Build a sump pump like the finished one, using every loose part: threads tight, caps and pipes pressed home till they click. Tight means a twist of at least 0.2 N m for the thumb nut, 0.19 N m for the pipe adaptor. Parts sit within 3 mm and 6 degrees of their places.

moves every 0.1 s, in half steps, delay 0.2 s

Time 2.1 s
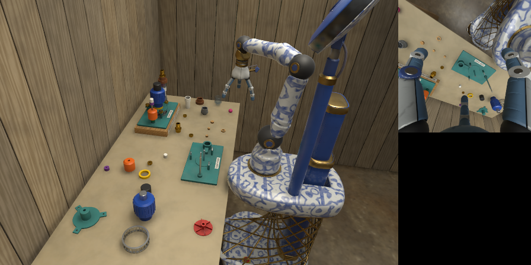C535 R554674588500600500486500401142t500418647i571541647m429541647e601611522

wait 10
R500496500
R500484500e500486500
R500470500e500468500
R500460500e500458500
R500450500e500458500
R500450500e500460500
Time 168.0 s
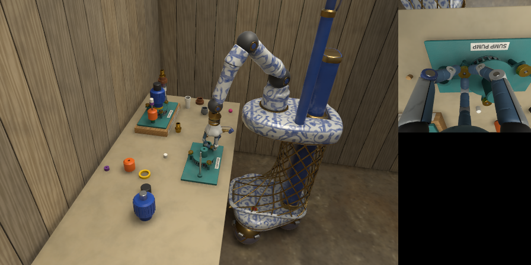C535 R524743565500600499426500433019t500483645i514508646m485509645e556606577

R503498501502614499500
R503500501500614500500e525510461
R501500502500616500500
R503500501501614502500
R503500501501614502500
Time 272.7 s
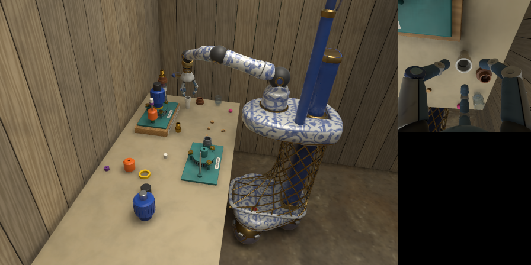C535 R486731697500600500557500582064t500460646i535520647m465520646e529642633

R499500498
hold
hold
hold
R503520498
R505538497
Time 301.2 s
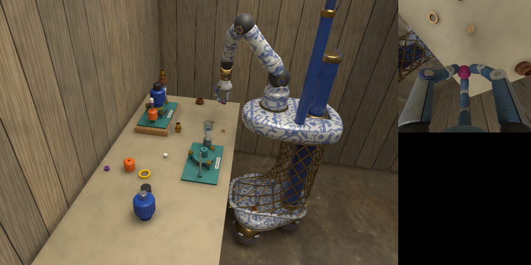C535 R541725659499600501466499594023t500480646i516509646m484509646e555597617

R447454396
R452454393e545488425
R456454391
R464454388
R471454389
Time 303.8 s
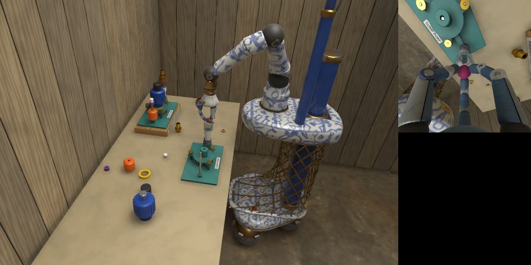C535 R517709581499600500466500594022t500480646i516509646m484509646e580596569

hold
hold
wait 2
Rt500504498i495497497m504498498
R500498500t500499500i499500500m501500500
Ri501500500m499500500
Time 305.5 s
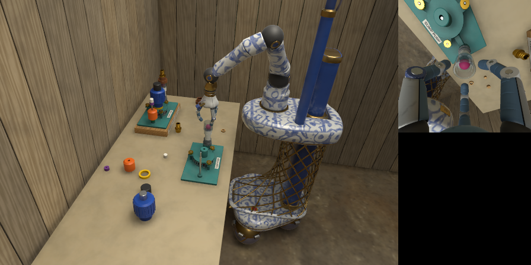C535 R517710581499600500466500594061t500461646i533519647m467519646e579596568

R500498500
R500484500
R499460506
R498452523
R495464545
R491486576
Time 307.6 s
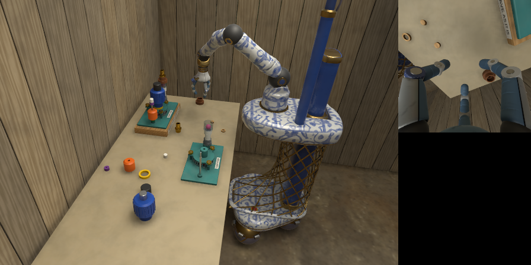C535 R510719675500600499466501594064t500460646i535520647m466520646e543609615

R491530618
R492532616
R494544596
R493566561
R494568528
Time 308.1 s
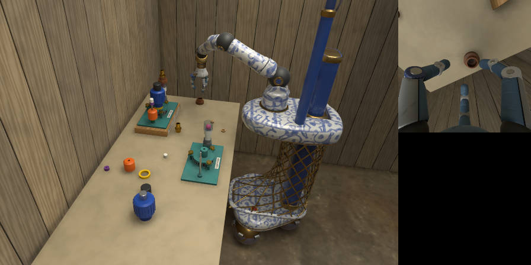C535 R508728708500600499466501594064t500460646i535520647m466520646e537626640

R495552508
R496530500
R496516498
R497508499
hold
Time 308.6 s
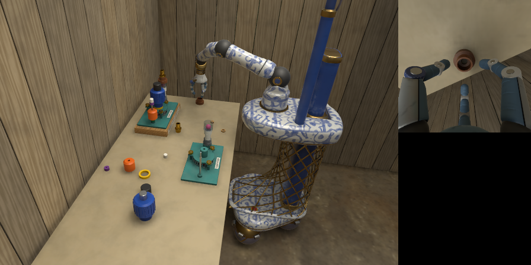C535 R507742714499600500466500594064t500460646i535520647m466520646e536639649

R500500500
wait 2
R502518499
R503536498
R502538499502498499500
R502532499e493524500
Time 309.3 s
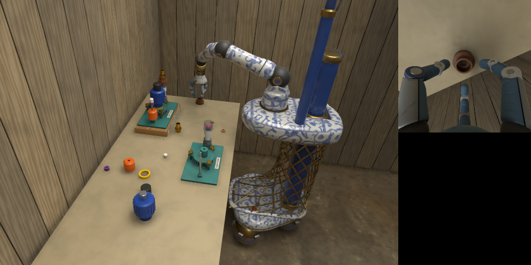C535 R507744714499600500466500594064t500460646i535520647m466520646e536640650

R502522499500500500500e494520499
R502512499
R502504499
hold
hold
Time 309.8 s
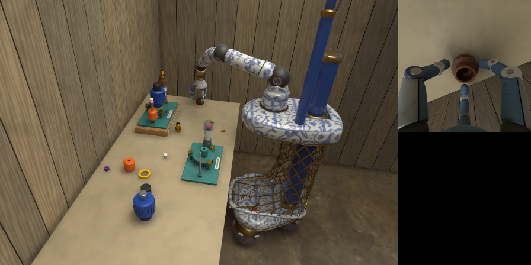C535 R507752714500600500466500594064t500460646i535520647m466520646e535646650

Rt500502500i497498499m502499500
Rt500504500i495497499m504498500
Rt500504500i496497500
Rt500504500i496498500m504498500
Rt500504500i496498500m504498500
Rt500504500i496498500m504498500
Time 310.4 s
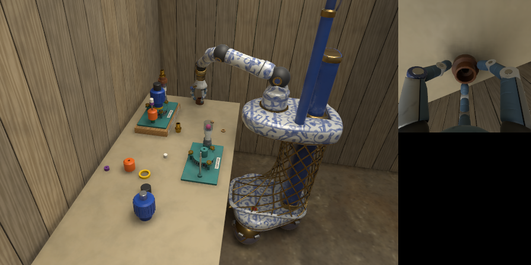C535 R507752713500600500466499594056t500464646i531517646m469518646e535646650

Rt500504500i496498500m504498500
Rt500504500i497498500m504498500
Rt500504500i496498500m504497500
Rt500504500i496498500
Rt500504500i496498500m504497500
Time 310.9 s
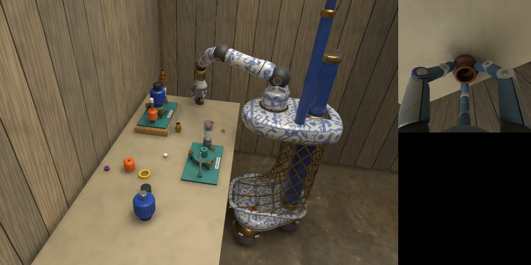C535 R507752713500600500466499594043t500470646i525515646m475515646e535646650

Rt500504500i501500500m499500500
Rt500508497i488493495m512493495
Rt500518492i476486487m524486487
Rt500521489i471484483m529484483
Rt500516493i477487488m524488488
hold
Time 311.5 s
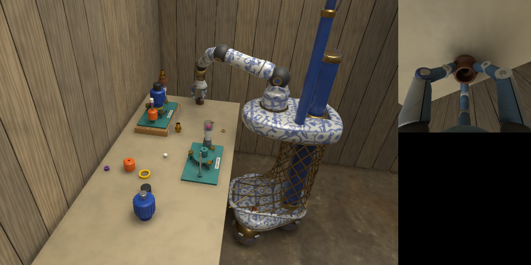C535 R507752713500600500466499594036t500475646i523513646m476513646e535646650

hold
R500472500
R501442497
R502420485
R502412466t500517493i475486487m525488487
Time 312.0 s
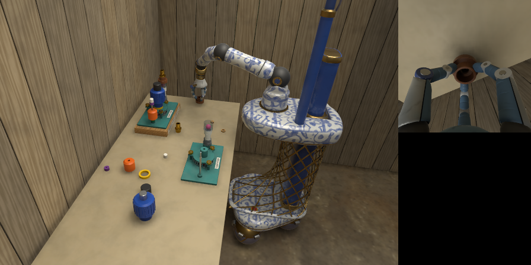C535 R507748713499600501466499594036t500475645i523513646m477513646e535644650

R506422430t500519491i472485484m528486484
R512442398t500522489i470483481m531484481
R510454383t500523488i469482480m532484480e509430405
R506460381e514438404
R506462381t500522489i468482480e524442410
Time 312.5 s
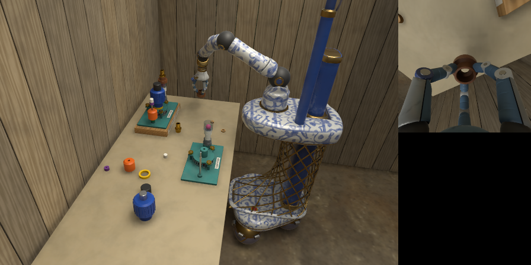C535 R509728696499600501466499594035t500476645i523513646m477513646e537623636

R510460380e532444412
R510458380
R507458378
R507458378
R509456382
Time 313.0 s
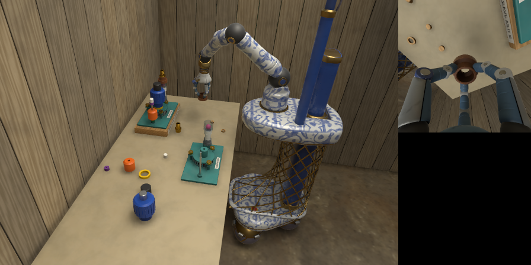C535 R511717663499600501466499594035t500476645i523513646m477512645e545606610

R510458380m533486480e563464428
R511460378e565470431
R509462374
R507462375
R508462377
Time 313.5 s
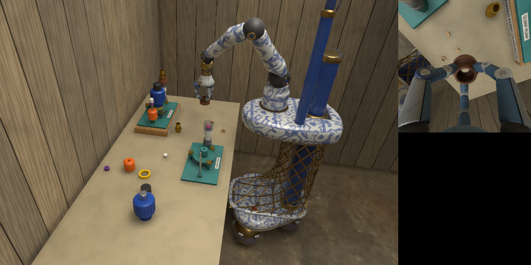C535 R514706630499600501466499594035t500476645i523513646m477512645e563595590

R510462380
R510462383i467483479m533486481e560490467
R508464389e551494468
R509476400e537500472
R506496416
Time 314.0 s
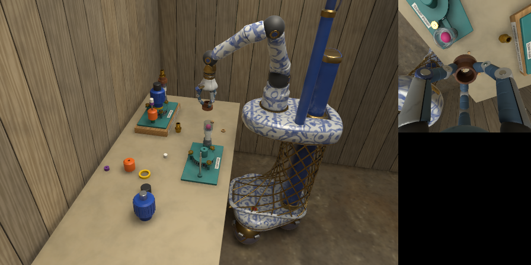C535 R516695597499600501466499594035t500476645i523513646m478512645e582589579

R504526446
R500546474t500519491i470485482m530489483
R500542493t500520490i468485481m532488482
R502528499t500521490i466484479m533488481
R501516502
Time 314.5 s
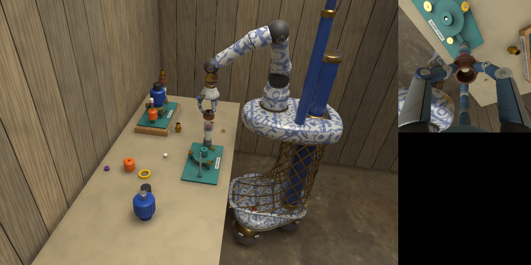C535 R517700581500600501466499594035t500476645i523513646m478512645e585592571

R500510500t500516493i473487485m527491486
Rt500513495i475489488m525493489
Ri474488487
Ri473488486
hold
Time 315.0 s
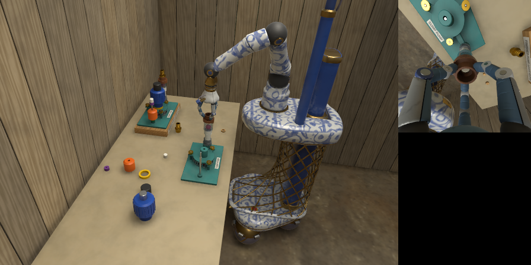C535 R517703581500600501466499594035t500476645i524514646m478514646e583593570

hold
R500508500501500502500
R500516500
R499520498
R500520500
R501520502
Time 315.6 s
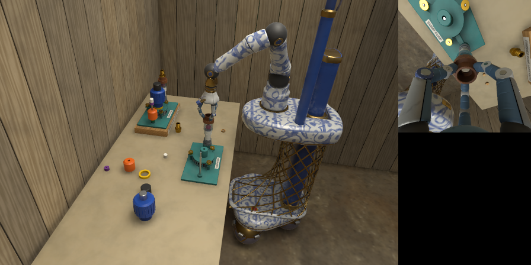C535 R517705581499600501466499594035t500476645i524514646m478514646e582594570

R500518500
R500510500
R500508500t500515493i470487483m528490485
Rt500518492i467485481m531488483
Rt500520490i464484477m533486480
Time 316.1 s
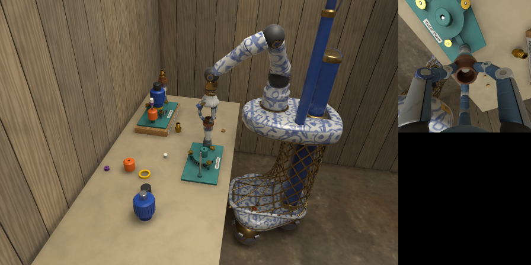C535 R517709580499600501466499594035t500476645i523513646m478514646e580596568

Ri465484478
Ri466485479
Rm533487481
R500504500
R498502501
R498500501
R499498498
hold
R498498501t500516493i468486482m531489483
Rt500517492i467486481m532488482
Rt500519491i465485479m534487480
Ri465484478
Ri465485479
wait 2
R498502501t500510496i481492492m518493492
R498504501t500499500i499500500m501500500
R500504500i501500500m499500500
Rt500499500i501501500m499501500
R500500500t500499500i501501500m499501500
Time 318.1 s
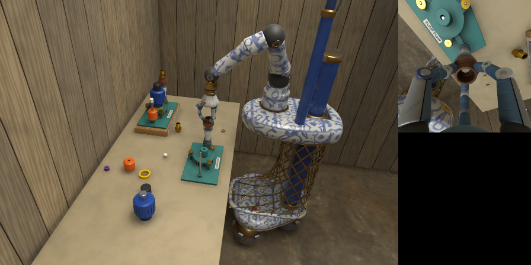C535 R517709580499600501466499594037t500476645i524514646m477514646e580595569

R500492500t500498500i502501500m499501500
R500470500t500492500i505503500m495503500
R498450504t500492501m494504500
R489444512i503502500m496502500e517486513
R477452524
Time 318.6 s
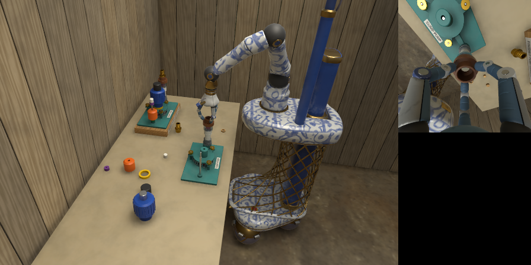C535 R517706580499600501466499594044t500472645i527516646m474515646e582594570

R458484543
R439516561
R427534572t500499500
R425540577
R423542581
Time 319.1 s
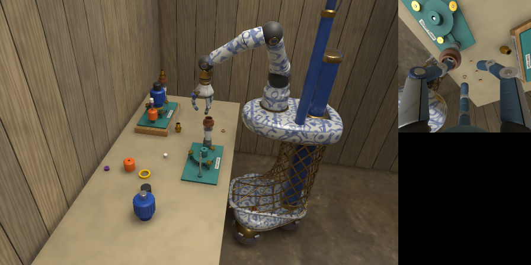C535 R508699590499600501466499594054t500466646i530518646m470517646e577595573

R420542583e408556529
R422544579498500501500e413560535
R427550576e420562542
R435566569
R443582557
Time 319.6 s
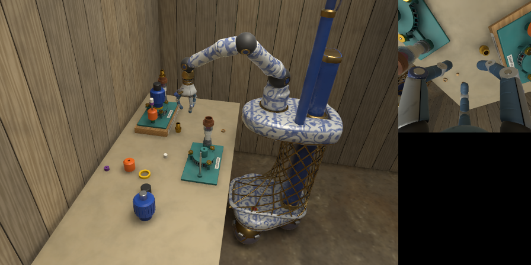C535 R487710611500600501466500594054t500465646i530518646m470517646e551609579

R463586535
R484582517
R496562505
R497540499
R499522498
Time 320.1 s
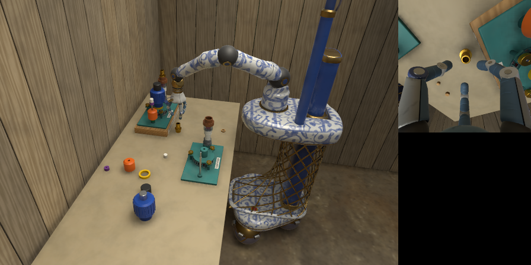C535 R475731624501600500466500594054t500465646i530518646m470517646e535627589

R499512498
hold
hold
hold
R499522498t500502500i498499500m502499500
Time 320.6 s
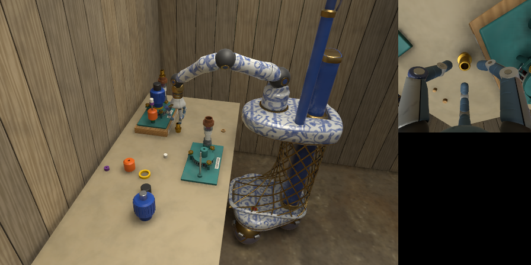C535 R474738624500600500466500594054t500465646i530518646m470517646e534631590

R496544498i497498500m503498500e487532498
R497550499t500511497i487492496m513492496e487536498
R500542500t500502500i498499500m502499500
R500530500t500507499i492495498m508496498
R500518500t500496502i505503502m495503502
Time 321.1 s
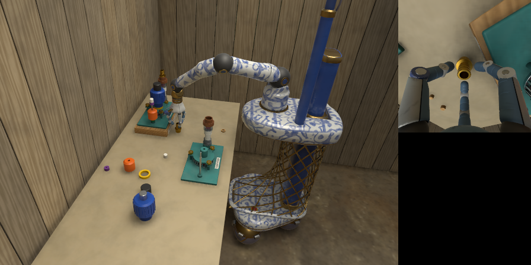C535 R474746623500600500466500594039t500471645i523513645m477513644e531636590

R500508500t500497501
Rm495503502
hold
hold
R501500502t500502500i498499500m502499500
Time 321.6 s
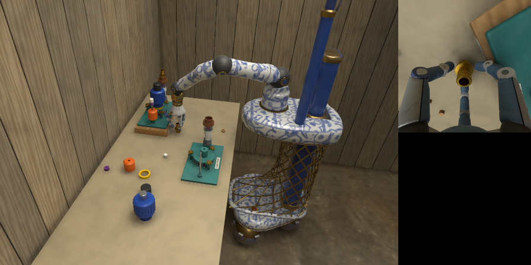C535 R474750623499600500466500594047t500469646i527516646m473516647e530639590

R504500502t500504500i496498500m504497500
Rt500504500
Rt500504500i496498500m504498500
Rt500504500i496498500m504498500
Rt500504500i496498500m504498500
Rt500504500i496498500m504498500
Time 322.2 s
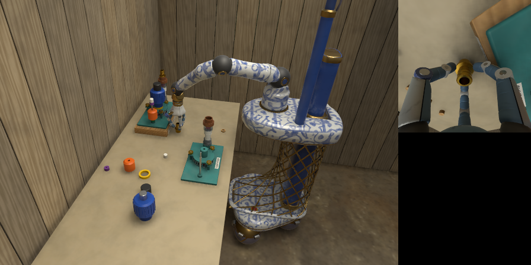C535 R474750624499600500466500594037t500474646i523513646m477513647e530639590

Rt500504500i496498500m504498500
Rt500504500i496498500m504498500
Rt500504500i496498500m504497500
Rt500504500i496497500m504497500
Rt500499500i496497500m501500500
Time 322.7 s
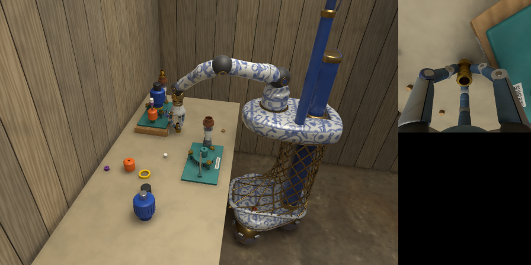C535 R474750624499600500466500594024t500480646i517510646m483510647e530639590

Rt500505498i494496497m507496496
Rt500515493i482490489m519489488
Rt500520490i477487484m524486484
Ri478488485m523487485
R500494500t500518491i479488486
R500472500
R502444499
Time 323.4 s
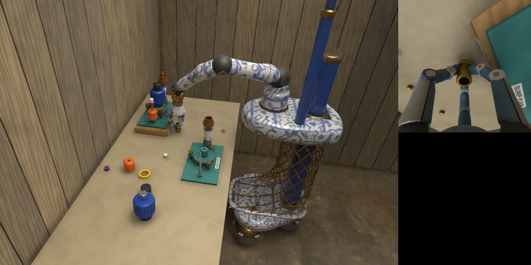C535 R474750624499600500466500594018t500482646i514509646m485508646e530639590

R509414492
R519396481t500519490i478487485m524486484
R537398465t500521488i475485482m527484481e552424463
R554410447t500523486i472484479m529483478
R564416437t500525485i471483478m530482477
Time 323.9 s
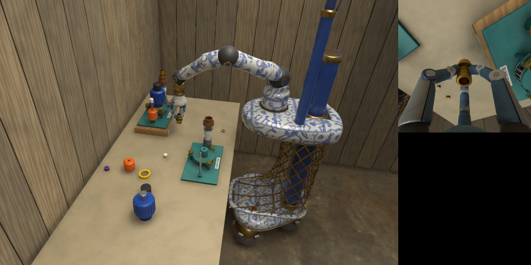C535 R477730621499600500466499594018t500483646i514509646m485508646e536626588

R570418435
R572418434t500524486
R573420431
R570422431e595442479
R570420431e598448486
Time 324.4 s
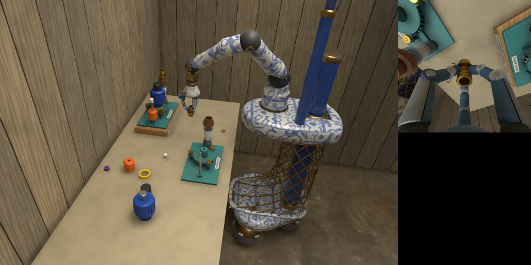C535 R495707604498600500466499594018t500483646i514509646m485508646e558604577

R568420432e596452499
R565426434
R552450447
R538482462
R522516475
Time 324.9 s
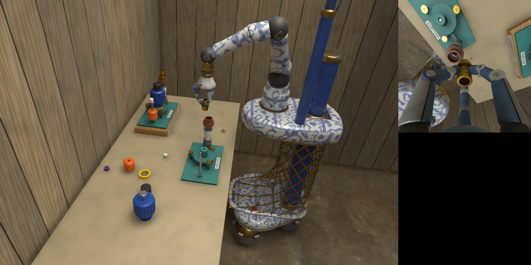C535 R513687585498600500466499594018t500483646i514509646m485508646e585589576

R509538488
R502538496
R500524500
R501514502
R500510500
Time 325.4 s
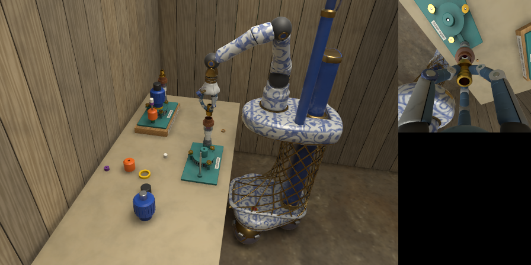C535 R517693581500600500466499594018t500483646i514509646m485508646e588589575

hold
hold
hold
R498508501
R496516500
R496520500
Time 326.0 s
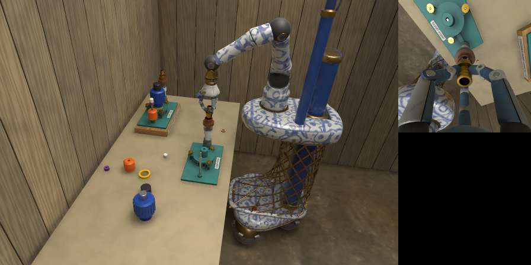C535 R517695581499600500466500594018t500483646i514509646m485508646e587590574

R498518501
R500518500
R499524498
R500520500
R501518502i473481478m531484477
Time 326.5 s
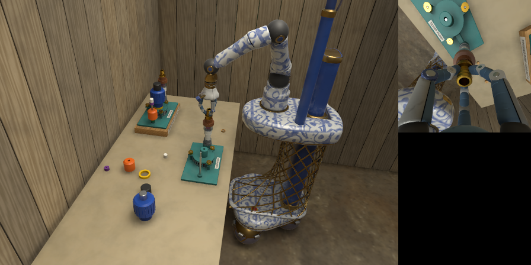C535 R517700581500600500466500594018t500483646i513509645m485508646e584592572

R498512501
hold
hold
R500506500i471483478m531483477
R500504500
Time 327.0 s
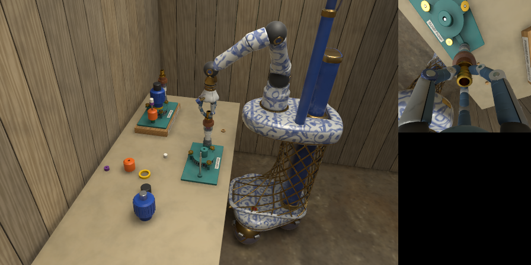C535 R517703581500600500466500594017t500483645i514509645m485508646e582593571

R499500498
R499498498
R499496498
hold
hold
R498496501
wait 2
R499500498t500518490i478486485m525486484
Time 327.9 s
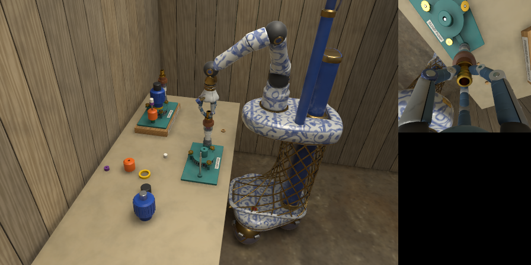C535 R517703581500600500466500594018t500483645i513509645m485508646e583593571

R499504498t500506497i492495496m509495496
Rt500499500i501500500m500500501
Rt500499500i501501500m499501500
R500500500t500499500i501501500m499501500
R500494500t500498500i501501500m498501500
R498480501t500494500i506503500m495503500e510496501
R498464501t500493500i507503500m494504500
R500448500t500496500
R500442500m498502500
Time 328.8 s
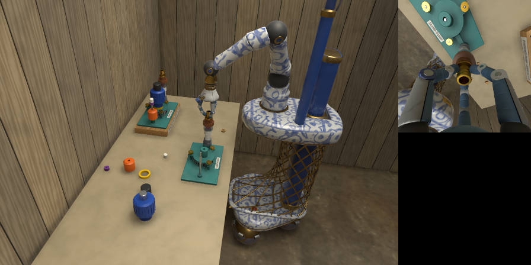C535 R517701581499600500466500594026t500478646i517511646m481510646e584592571

R501452502
R501468502t500499500
R500486500
R500496500
hold
